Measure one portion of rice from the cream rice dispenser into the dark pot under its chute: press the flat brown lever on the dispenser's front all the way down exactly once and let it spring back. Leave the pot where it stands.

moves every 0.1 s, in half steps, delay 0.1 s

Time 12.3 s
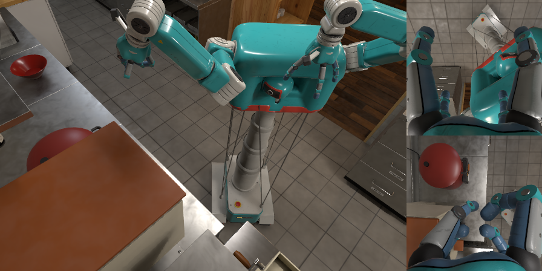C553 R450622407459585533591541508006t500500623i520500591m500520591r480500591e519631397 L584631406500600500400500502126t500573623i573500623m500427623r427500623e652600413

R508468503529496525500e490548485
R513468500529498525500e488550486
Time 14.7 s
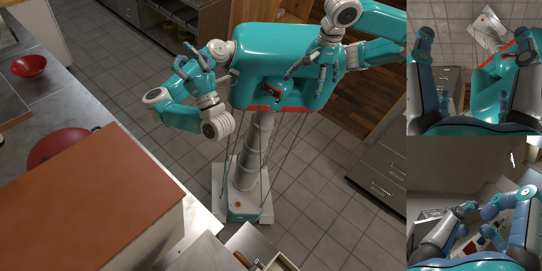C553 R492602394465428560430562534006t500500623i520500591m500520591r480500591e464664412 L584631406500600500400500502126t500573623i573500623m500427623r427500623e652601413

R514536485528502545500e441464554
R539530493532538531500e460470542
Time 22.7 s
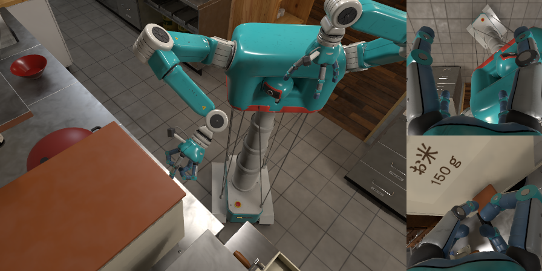C553 R481684350442559444542581541006t500500623i520500591m500520591r480500591e466620425 L584631406500600500400500502126t500573623i573500623m500427623r427500623e652601413

R487524490511500488500
R488524492509500489500
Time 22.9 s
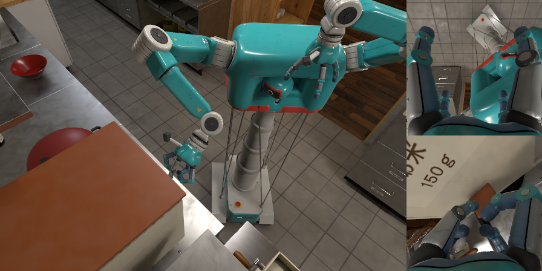C553 R480687349445564446546577544006t500500623i520500591m500520591r480500591e465621425 L584631406500600500400500502126t500573623i573500623m500427623r427500623e652601413

R492522494509500492500
R493520495508500493500
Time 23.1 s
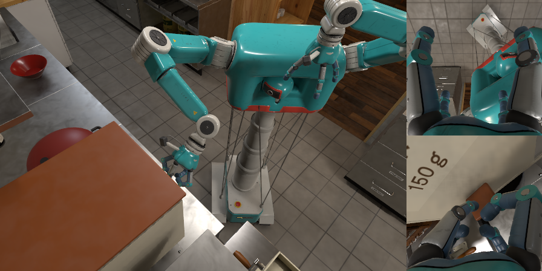C553 R479690348447567449548574547006t500500623i520500591m500520591r480500591e464622425 L584631406500600500400500502126t500573623i573500623m500427623r427500623e652601413

R496518495506498495500
R496516498505500493500
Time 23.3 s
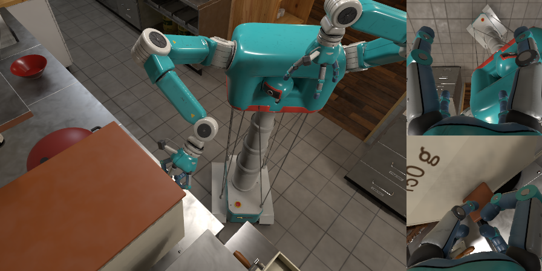C553 R478693348448570450550572549006t500500623i520500591m500520591r480500591e464623424 L584631406500600500400500502126t500573623i573500623m500427623r427500623e652601413

R497514500503500495500
R498506501503500497500
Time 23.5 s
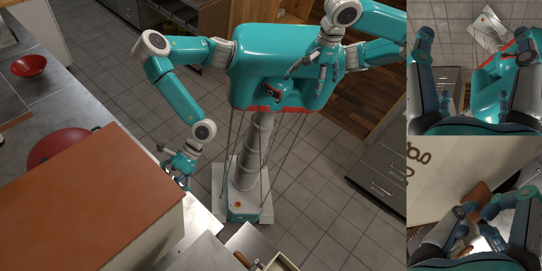C553 R478695347450571451551570550006t500500623i520500591m500520591r480500591e464624424 L584631406500600500400500502126t500573623i573500623m500427623r427500623e652601413

hold
hold
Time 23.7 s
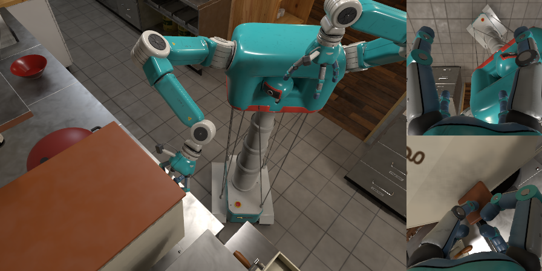C553 R478695347450572452552569550006t500500623i520500591m500520591r480500591e464624424 L584631406500600500400500502126t500573623i573500623m500427623r427500623e652601413

hold
hold
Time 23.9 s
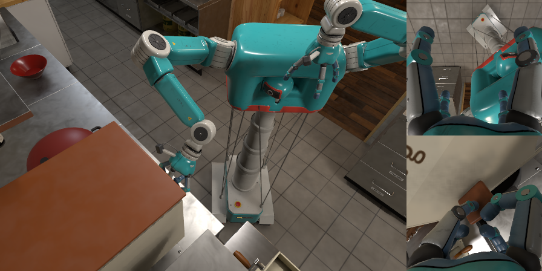C553 R478695347450572452552569550006t500500623i520500591m500520591r480500591e464624424 L584631406500600500400500502126t500573623i573500623m500427623r427500623e652601413

R500496503
hold
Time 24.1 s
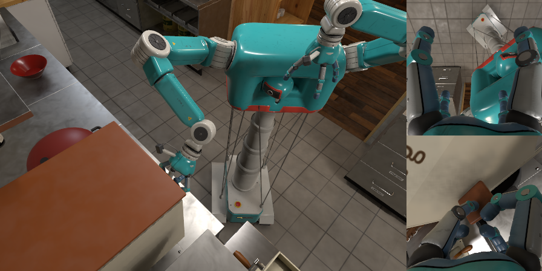C553 R478695348450572452552569550006t500500623i520500591m500520591r480500591e464624424 L584631406500600500400500502126t500573623i573500623m500427623r427500623e652601413

R500496503
R500496503
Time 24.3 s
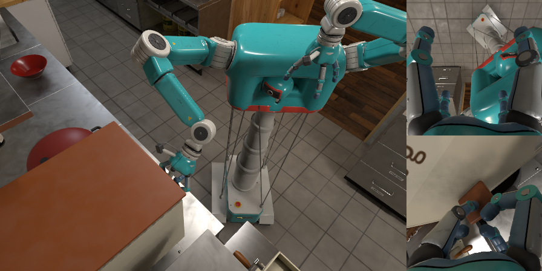C553 R478695348450572452552569550006t500500623i520500591m500520591r480500591e464624424 L584631406500600500400500502126t500573623i573500623m500427623r427500623e652601413

hold
hold
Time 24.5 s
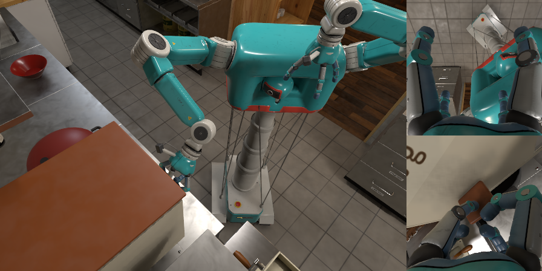C553 R478695348450572452552569550006t500500623i520500591m500520591r480500591e464624424 L584631406500600500400500502126t500573623i573500623m500427623r427500623e652601413

R500500503
R500504500
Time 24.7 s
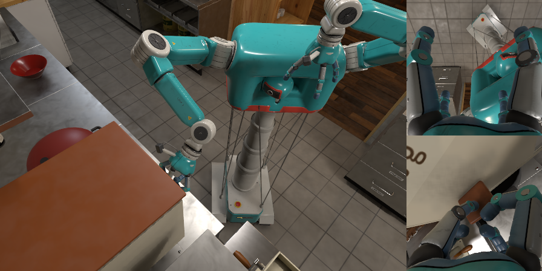C553 R478695348450572452552569550006t500500623i520500591m500520591r480500591e464624424 L584631406500600500400500502126t500573623i573500623m500427623r427500623e652601413

R500508500
R500508500
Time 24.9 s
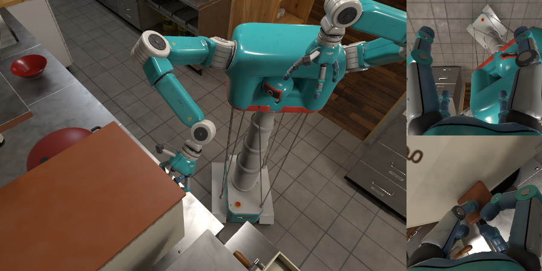C553 R478696348450572452552569550006t500500623i520500591m500520591r480500591e464625424 L584631406500600500400500502126t500573623i573500623m500427623r427500623e652601413

R498508501
R500506500
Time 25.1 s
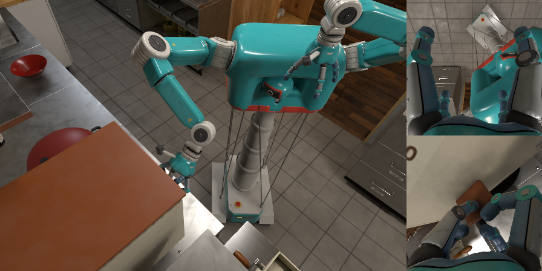C553 R478697347450572452552569550006t500500623i520500591m500520591r480500591e464625423 L584631406500600500400500502126t500573623i573500623m500427623r427500623e652601413

R500508500
R498510501
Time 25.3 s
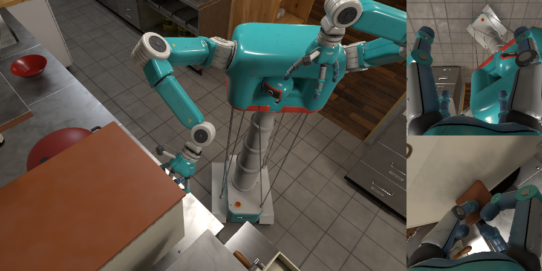C553 R478698347450572452552569550006t500500623i520500591m500520591r480500591e464625423 L584631407500600500400500502126t500573623i573500623m500427623r427500623e652601413

R498510501
R498510501
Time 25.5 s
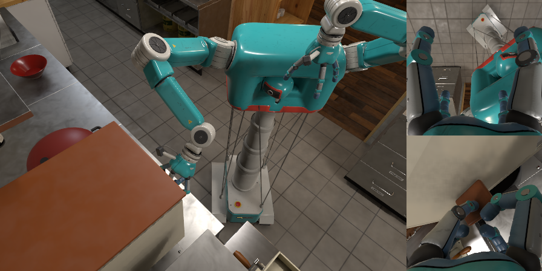C553 R478698347450572452551569550006t500500623i520500591m500520591r480500591e464626423 L584631407500600500400500502126t500573623i573500623m500427623r427500623e652601413

R498508501
R500508503
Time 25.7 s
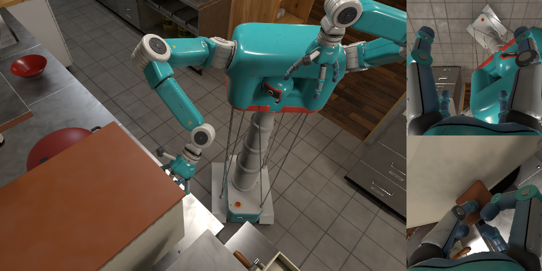C553 R478699347450572452551569550006t500500623i520500591m500520591r480500591e464626422 L584631407500600500400500502126t500573623i573500623m500427623r427500623e652601413

R500508503t500500499
hold
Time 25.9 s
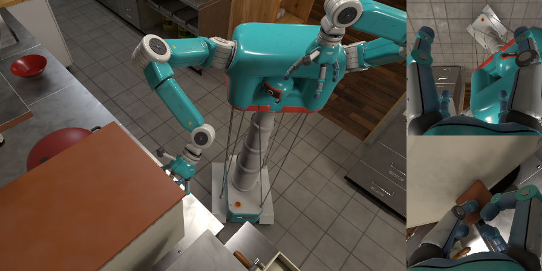C553 R478700347450572451552570550007t500499624i520500591m500520591r480500591e464627422 L584631407500600500400500502126t500573623i573500623m500427623r427500623e652601413

hold
hold
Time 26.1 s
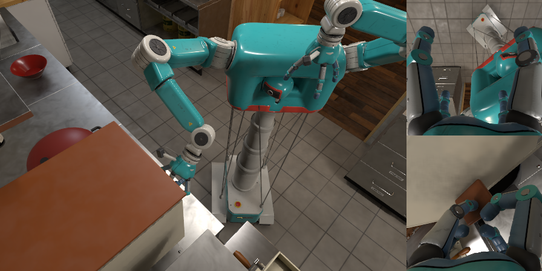C553 R478701347450572451551570550008t500499623i520500591m500520591r480500591e464627422 L584631406500600500400500502126t500573623i573500623m500427623r427500623e652601413

R498502501
R500506503
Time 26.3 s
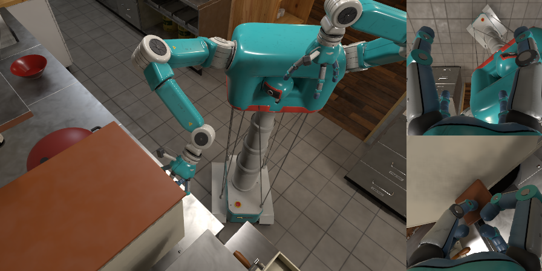C553 R478701347450572451551570550008t500498623i520500591m500520591r480500591e464627422 L584631407500600500400500502126t500573623i573500623m500427623r427500623e652601413

R500510503t500502499
R500512503
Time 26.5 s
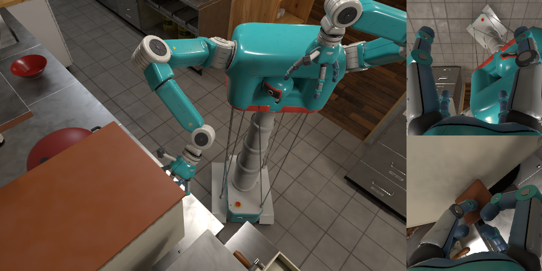C553 R478702348450572451551570550008t500498623i520500591m500520591r480500591e464627422 L584631407500600500400500502126t500573623i573500623m500427623r427500623e652601413

R500510503t500503499
R500510503
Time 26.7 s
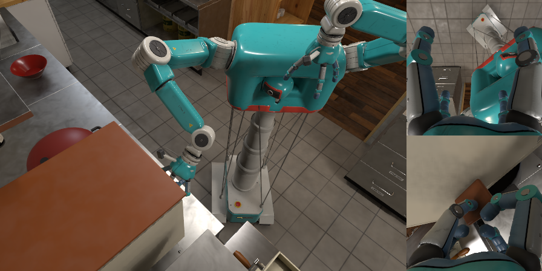C553 R478703348450572451551570550008t500498624i520500591m500520591r480500591e464628421 L584631407500600500400500502126t500573623i573500623m500427623r427500623e652601413

R498510501
R497512503t500504498
